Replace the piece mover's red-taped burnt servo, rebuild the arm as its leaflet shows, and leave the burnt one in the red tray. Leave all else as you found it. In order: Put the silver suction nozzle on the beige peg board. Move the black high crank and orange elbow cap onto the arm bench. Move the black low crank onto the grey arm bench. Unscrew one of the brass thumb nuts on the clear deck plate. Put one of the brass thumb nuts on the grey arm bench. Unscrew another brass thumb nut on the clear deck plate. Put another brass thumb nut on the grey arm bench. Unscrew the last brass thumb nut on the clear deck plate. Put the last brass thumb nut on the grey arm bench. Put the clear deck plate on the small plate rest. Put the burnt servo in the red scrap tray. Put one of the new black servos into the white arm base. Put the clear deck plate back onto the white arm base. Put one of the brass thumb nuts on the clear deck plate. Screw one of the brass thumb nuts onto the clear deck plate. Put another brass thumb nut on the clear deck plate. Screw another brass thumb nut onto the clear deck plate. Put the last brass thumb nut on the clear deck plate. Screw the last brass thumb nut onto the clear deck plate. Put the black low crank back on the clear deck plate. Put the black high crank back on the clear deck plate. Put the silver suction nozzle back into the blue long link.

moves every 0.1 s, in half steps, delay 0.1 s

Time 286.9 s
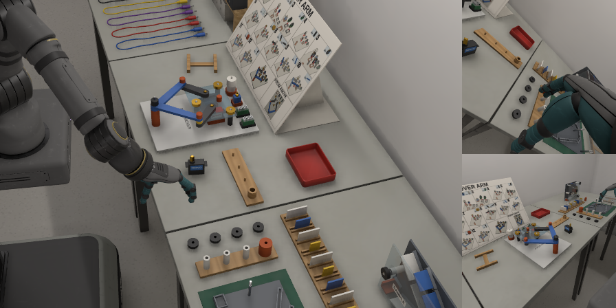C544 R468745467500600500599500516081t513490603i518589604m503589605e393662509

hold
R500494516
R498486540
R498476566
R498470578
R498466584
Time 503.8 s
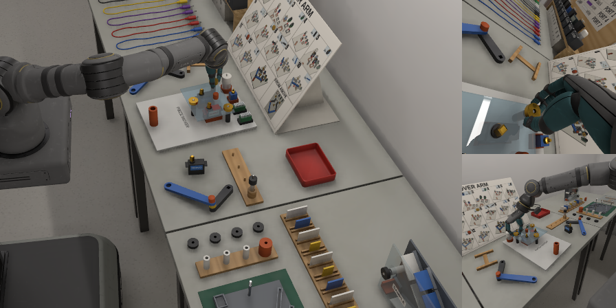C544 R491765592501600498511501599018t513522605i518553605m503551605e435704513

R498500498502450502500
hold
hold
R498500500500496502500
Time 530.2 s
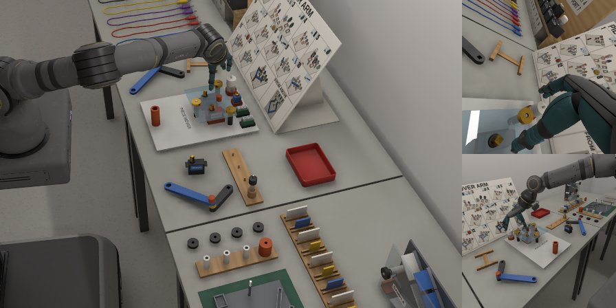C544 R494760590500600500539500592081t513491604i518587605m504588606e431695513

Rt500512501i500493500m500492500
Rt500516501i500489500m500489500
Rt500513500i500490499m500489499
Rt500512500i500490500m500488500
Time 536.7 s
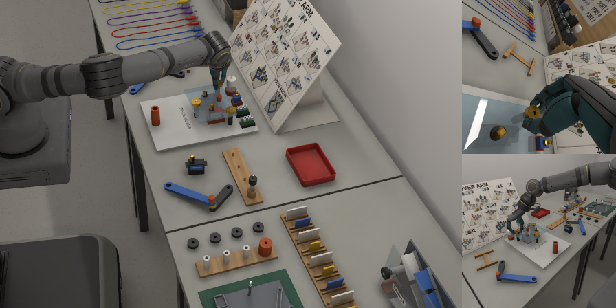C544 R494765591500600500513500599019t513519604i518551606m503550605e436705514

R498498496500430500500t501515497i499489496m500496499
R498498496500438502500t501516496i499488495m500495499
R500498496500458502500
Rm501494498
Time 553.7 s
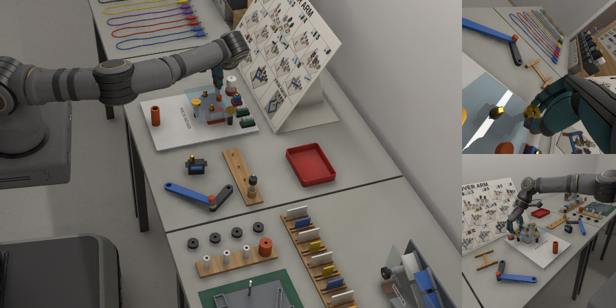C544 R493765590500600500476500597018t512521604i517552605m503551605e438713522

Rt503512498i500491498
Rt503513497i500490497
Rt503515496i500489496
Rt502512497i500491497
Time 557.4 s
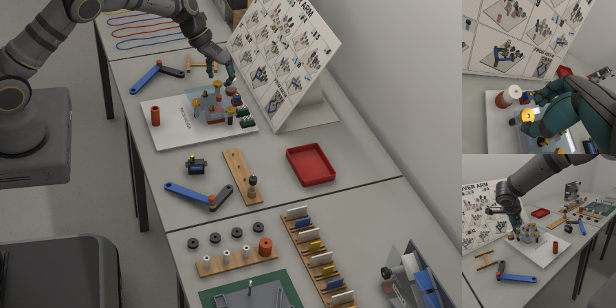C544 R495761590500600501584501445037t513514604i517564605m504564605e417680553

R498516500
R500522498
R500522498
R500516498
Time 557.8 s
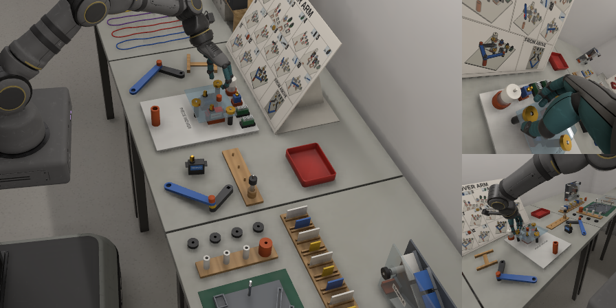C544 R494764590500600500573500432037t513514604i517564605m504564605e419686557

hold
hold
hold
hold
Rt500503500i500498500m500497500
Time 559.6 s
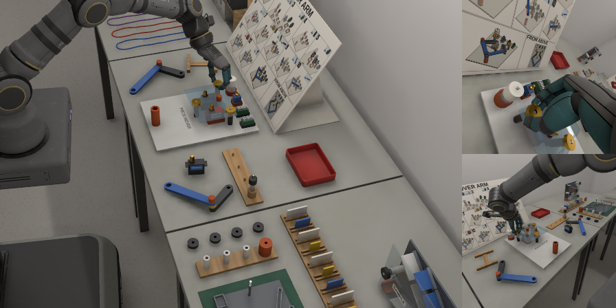C544 R494765590500600500573500432019t513523604i518555605m503555605e419686558

Rt500511497i500494498m500495498
hold
hold
R502498496
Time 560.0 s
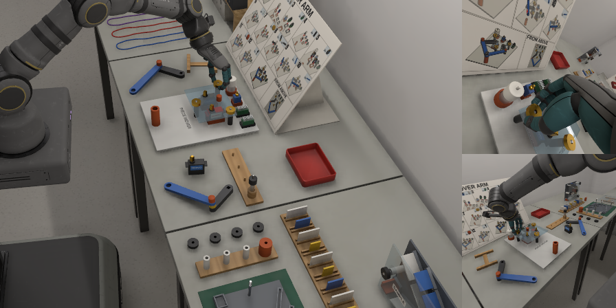C544 R494765590500600500573500432019t513523604i518554605m503554605e419686558

hold
hold
R500498496500484500500t500513497
R500498496500466500500t501515496i499493498m501495498
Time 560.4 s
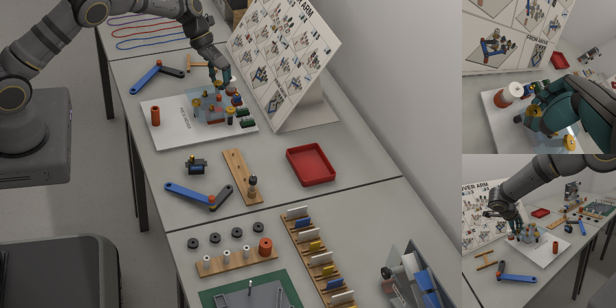C544 R494765590500600500574500433019t513522604i518554605m503554605e419686558

R500498498500438500500t501517495i499492498m501494498e488460462
R500498498500416500500
R500498498500400500500
R498498498500392500500
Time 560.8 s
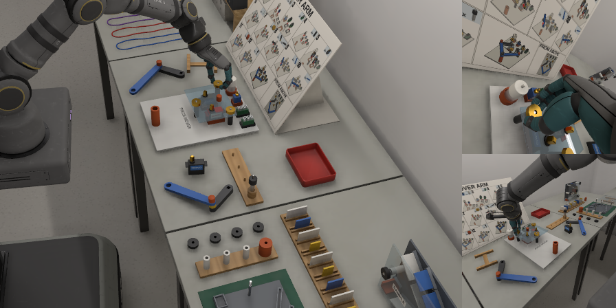C544 R494765590500600500593500464019t513522604i518553605m504554605e417680552

R498498498500390500500
R498498498500388500500
R498500498500388500500
R498500498502388500500
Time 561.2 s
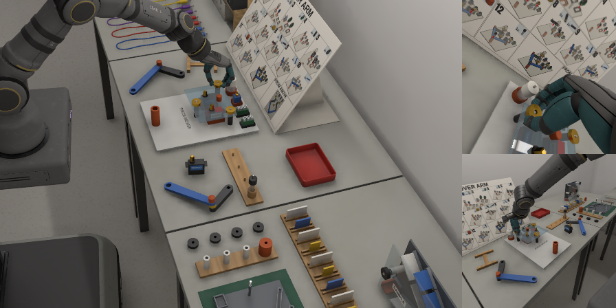C544 R494765590499600499599501514019t513523604i518554605m504554605e417676544

R498502498502388500500e562552358
R500500498502390500500
R500498498504390500500
R502496496504390500500
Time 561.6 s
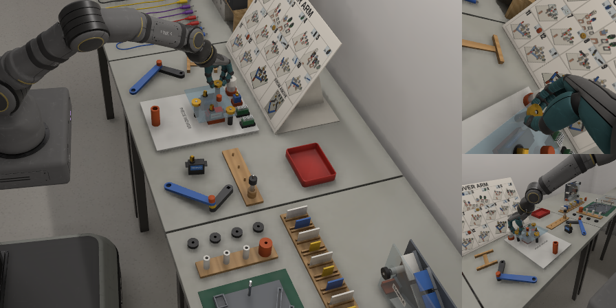C544 R493765590499600498575502566018t513524604i517554605m504554605e424680526

R502496496504388500500
R502496496504388500500
R500498496504388500500
R500498496504390500500
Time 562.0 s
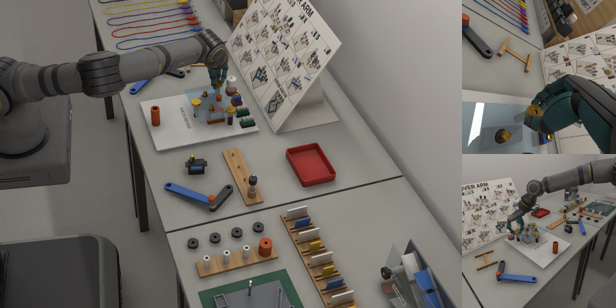C544 R493765590500600498527502596018t514523604i518554605m504554605e433700512

R500500496504404502500
R498500498502422502500t500515495
R498500498502450502500
hold
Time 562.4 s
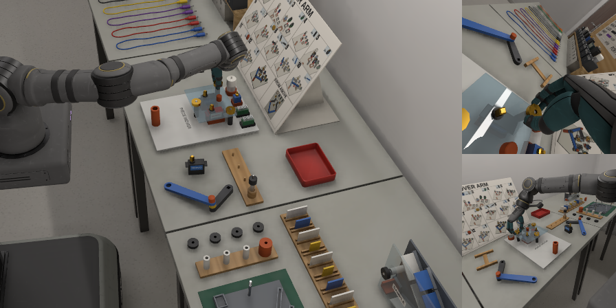C544 R493765590500600500479500598018t514524604i518554605m504554605e438712519

R498500498500488500500
Rt499510498i500495498m500494498
hold
hold
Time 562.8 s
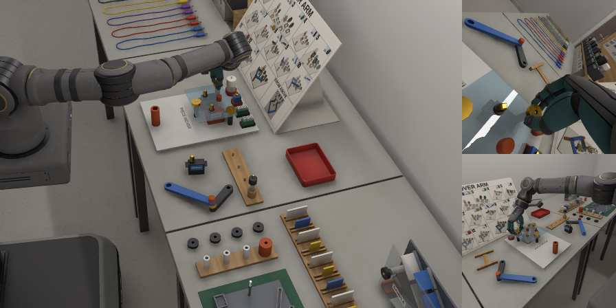C544 R493765589500600500471500596019t513523604i518554605m504554605e438714523

Rm500495498
hold
R500498500
R500498502
hold
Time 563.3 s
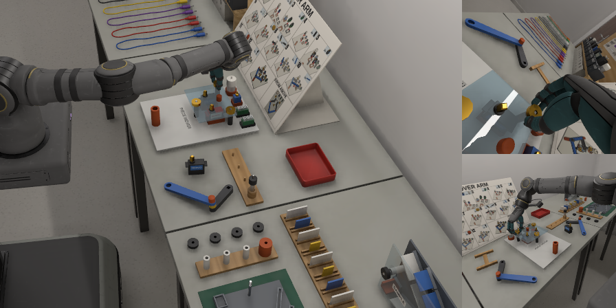C544 R493765589500600500471500596019t513523605i518554604m503554605e438714523

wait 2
R500498500
R500496500
R500492500
R500490500t501512497
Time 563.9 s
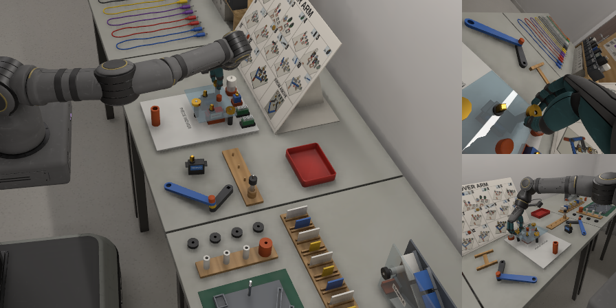C544 R493765590500600500471500596019t512523605i518554604m503554605e438714523

R500490500
R500492500
hold
hold
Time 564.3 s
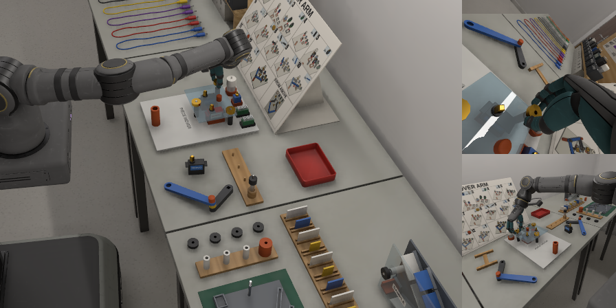C544 R493763590500600500471500596019t513523605i518554604m503554605e438713523

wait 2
R500494500
R500490500
R500484500
R500484502
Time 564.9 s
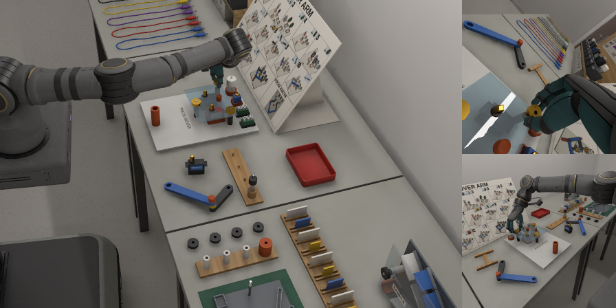C544 R493763590500600500471500596019t513523605i518554604m503554605e438713523

R500484500
hold
hold
hold
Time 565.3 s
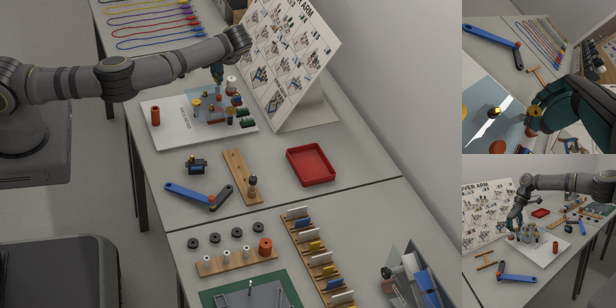C544 R493761590500600500471500596019t513523605i518554604m503554605e438712524

hold
R494494498e500502488
R486490496
R480486492
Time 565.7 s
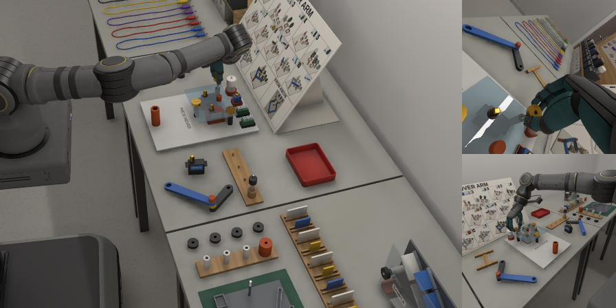C544 R493760590500600500471500596019t513523605i518554604m503554605e438712523

R474486488500502500500
R462488484500510500500
R444494478500518500500
R430500472500524500500
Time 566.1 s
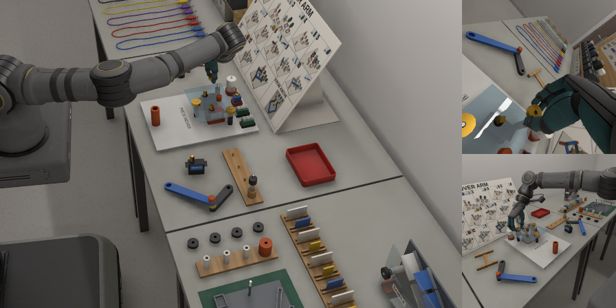C544 R489758589500600500473500596019t513523605i518554604m503554605e438710518

R420502470500528500500t502513496i499495499m500494498
R418504470502528502500t502515496i499494499m500493498
R418506472502530502500t502516495i499493498m500493497
R420506472502528502500i500491497
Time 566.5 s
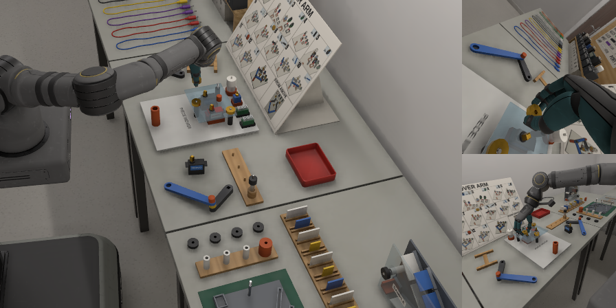C544 R477759584501600500487500599018t514524604i517555605m503554605e432704503

R424508474500530502500
R440518478500530502500m501493497
R456528486500530502500
R470538492500532502500
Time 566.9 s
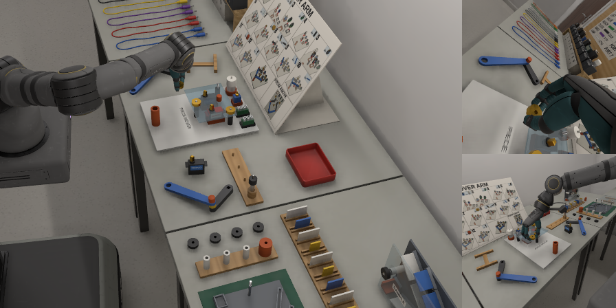C544 R466761581500600500503500600018t514524604i518554605m503554605e424696494

R478542496500530500500e480474502
R486544498500522500500t499510497i499496499m500495498
R492544498
R498544500
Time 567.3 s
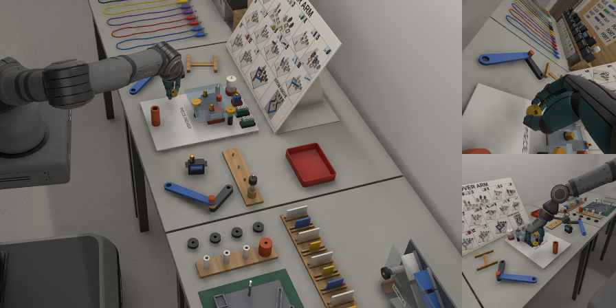C544 R463767580500600500518500598018t514523604i518554605m503554605e421692493

R500542498500502500500
R502530498
hold
hold
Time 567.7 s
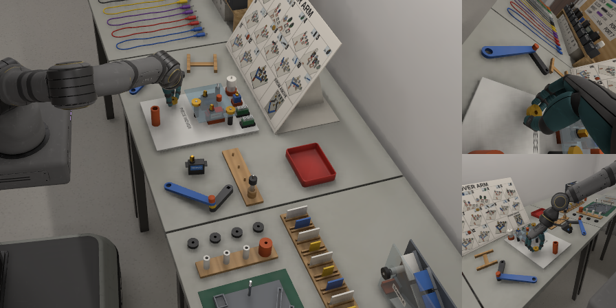C544 R463773580500600500519500598019t514523604i517554605m503554605e422693494

R500502500
hold
R500500500
hold
R500502500
R500506500
R500510500
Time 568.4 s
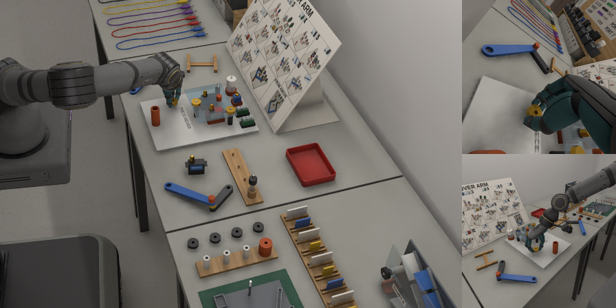C544 R463774580500600500519500598019t514523604i517554605m503554605e422693494

R500512500t498511497
R500512500
R500512500
R500512500
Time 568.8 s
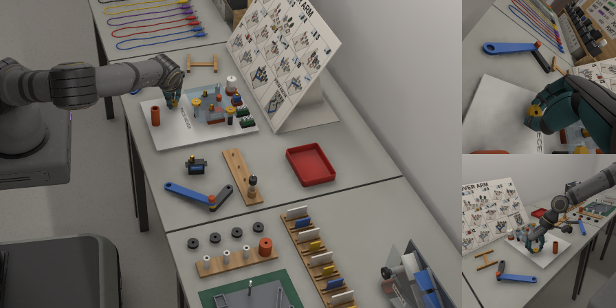C544 R463775580500600500519500598019t512523604i517554605m503555605e423694494

R500512500
R500500500t501512497i500494499m501493498
Ri500494498
Rm501493497
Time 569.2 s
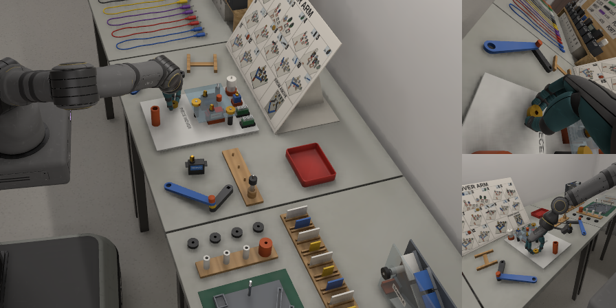C544 R463776580500600500519500598019t512523604i517554605m503555605e423694495

Rt501513496
hold
hold
Rt501511497i500496499m500494498
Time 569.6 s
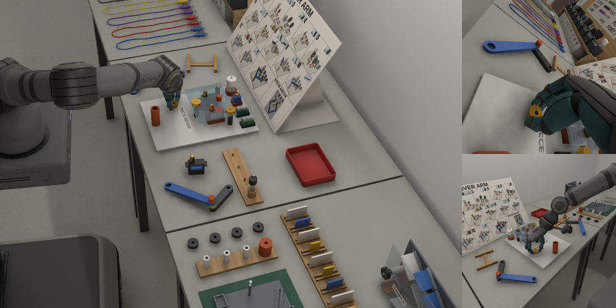C544 R463776580500600500519500598018t512523604i517553604m504554605e423694495

Rt500505499i500498499m500497499
Rt500499500i500501500m500501500
Ri500501500
Rt500498500i500502500m500502500
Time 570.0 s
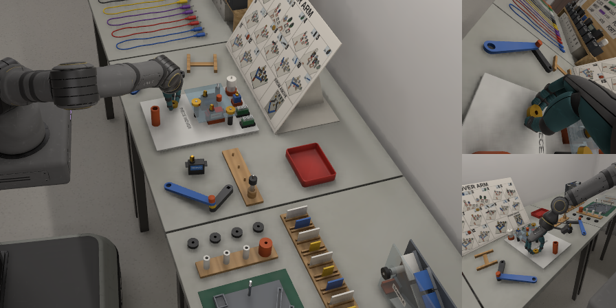C544 R463776580500600500519500598021t512522604i518555604m503556605e423694495

R500500498t500498500i500502500m500502500
Rt500495500i500505500m500505500
Rt501492500i500507501m500509500
Rt501491500
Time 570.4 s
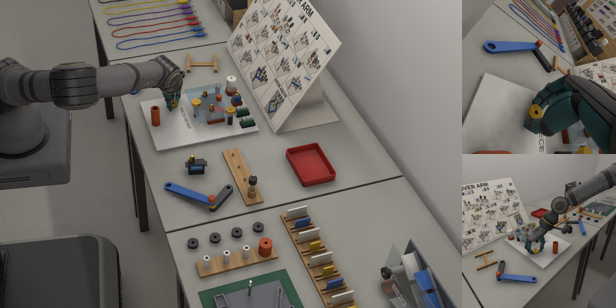C544 R463776580500600500519500598029t512518604i518559605m503560605e423694495

Rt501492500m500505500
Rt500498500i500503500m500501500
Rt500501500i500504500
Rm500499500
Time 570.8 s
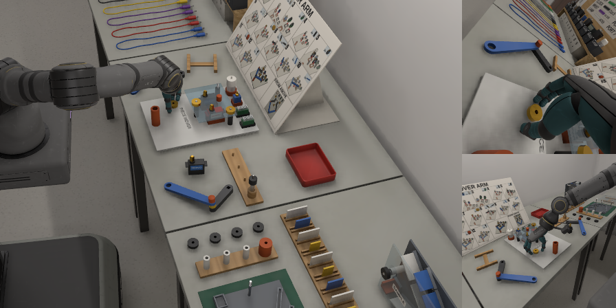C544 R463776580500600500519500598039t513512604i518562605m503565605e423694495

Ri500503500
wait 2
R500490500
R498478500t500501500
R498458500i500500501
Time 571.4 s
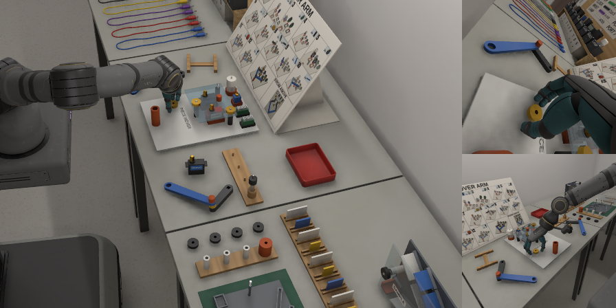C544 R463776580500600500519500598039t513514604i518565605m503564605e423694495

R498448500i500499500
R500454500
hold
hold
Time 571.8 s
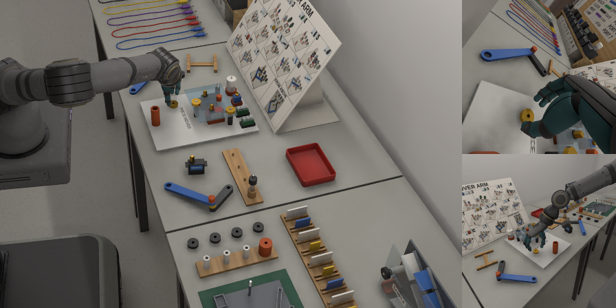C544 R462770580500600500519500598038t513515604i518565605m503564605e421691494

hold
hold
hold
R502490496500514500500
R504480494500530500500
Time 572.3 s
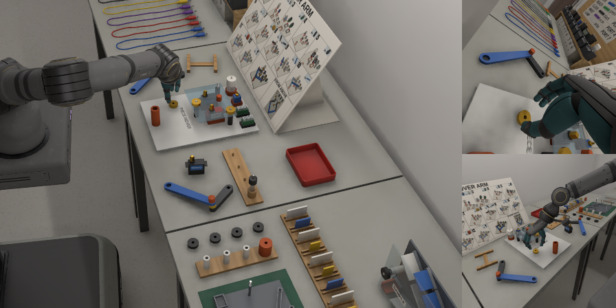C544 R462768580500600500519500598037t513515604i518564605m503564605e420691494

R506472494500542500500
R506470494500548500500
R508470496500548500500
R508468494500550500500
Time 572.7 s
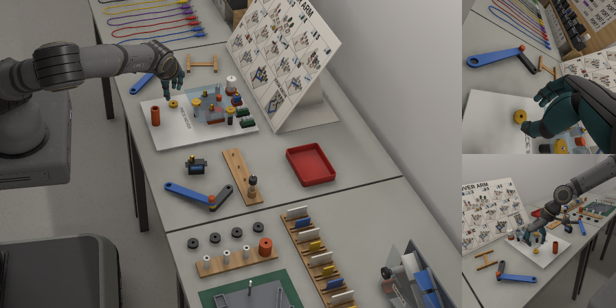C544 R463764579500600500539500592037t513515604i518564605m503564605e414679499

R506468494502550500500
R506470492500550500500
R506480492500550500500
R510490492500550500500
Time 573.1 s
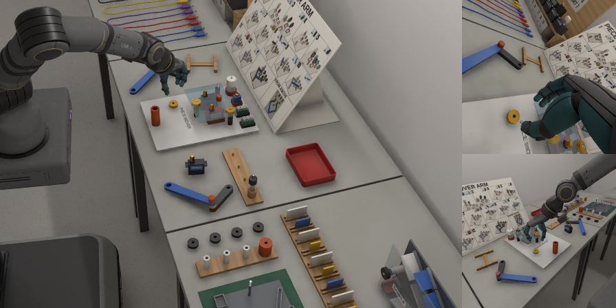C544 R464760578500600500562500579037t513515604i518564605m503564605e405668510

R514496492500550500500
R516498492500550500500
R518498492500552498500
R518496492500552498500
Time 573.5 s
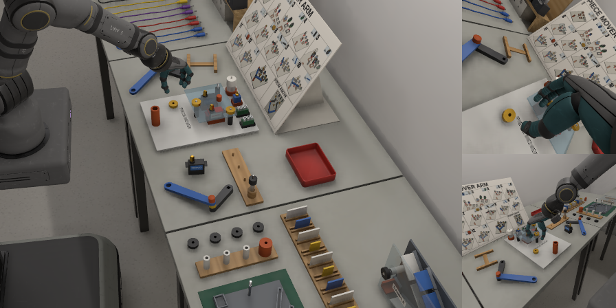C544 R465759577499600500578501563037t513515604i518564605m503564605e400663520

R518494492500552498500
R518492492500552498500
R516494490500552498500
R518496492500552498500
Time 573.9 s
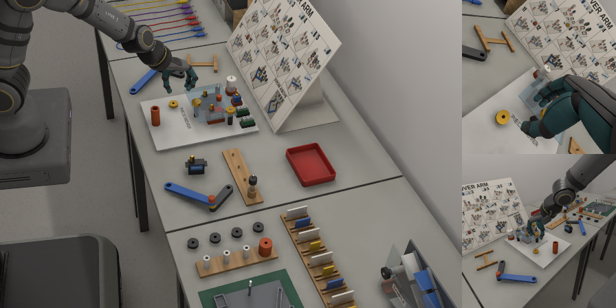C544 R468759576499600500592501539037t513515604i518564605m503564605e395660533

R518496492500552498500
R518498492500552498500e510506518
R518500492500552500500
R518500492500552500500
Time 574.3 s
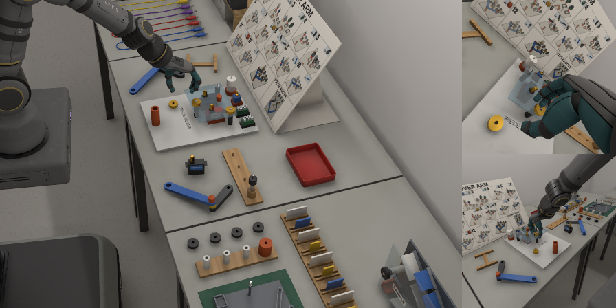C544 R470759575500600500599500513037t513515604i518564605m503564605e394661538

R518500492500552500500
R516500492500552500500
R514500490500552500500
R514500492500552500500
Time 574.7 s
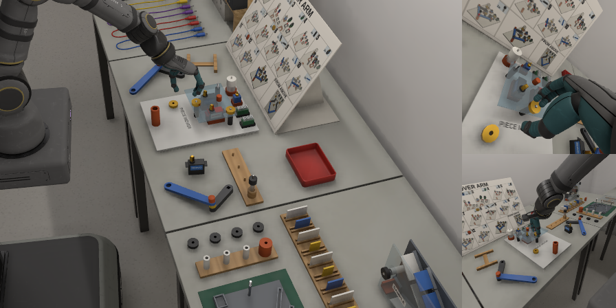C544 R473759574500600500598500482037t513515604i518564605m503564605e398663541

R514502492500552500500
R516502492498552500500
R516502492498552500500
R516502492500552500500
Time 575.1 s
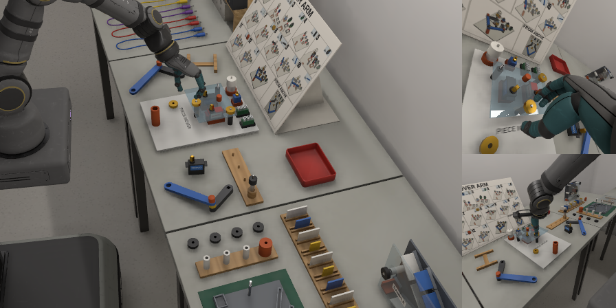C544 R475759573500600500591500459037t513515604i518564605m503564605e400664544

R516500492500550500500
R516500492500550500500
R516500490500550500500
R514500492500548500500
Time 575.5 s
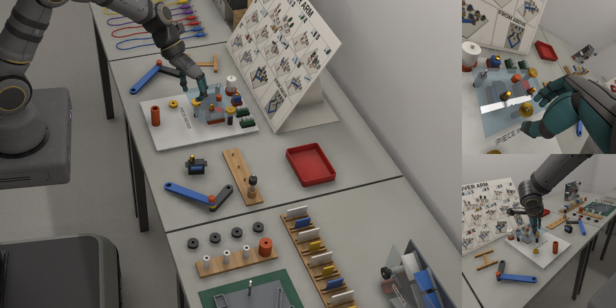C544 R478759572500600500577500436037t513515604i518564605m503564605e404668547

R510500494500536500500
R506500496500522500500
hold
hold
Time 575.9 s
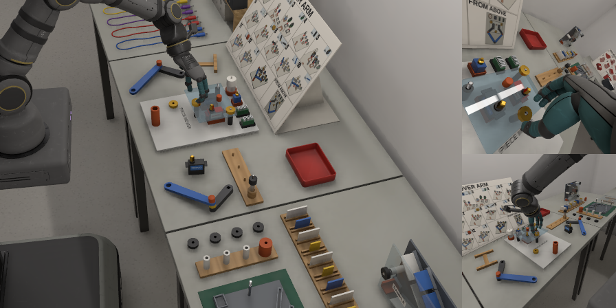C544 R479760571500600500561500421037t513515604i518564605m503564605e408671550

hold
hold
R502504498
R502508496
R504512496
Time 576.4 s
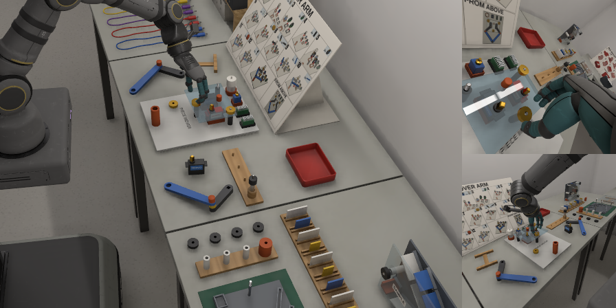C544 R479760571500600500560500420037t513515604i518564605m503564605e408671550

R504514494
R504514494
R504514494
R502514494
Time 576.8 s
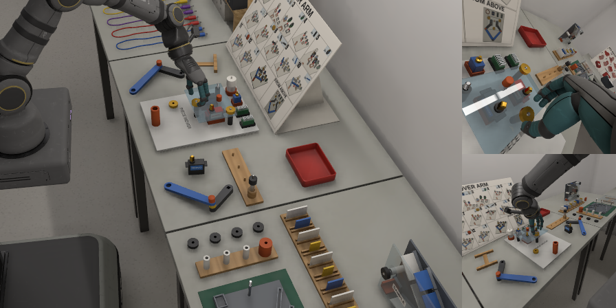C544 R480762570500600500560500420037t513515604i518564605m503564605e409672551

R502516494
R500516496
R500516498
R500514498
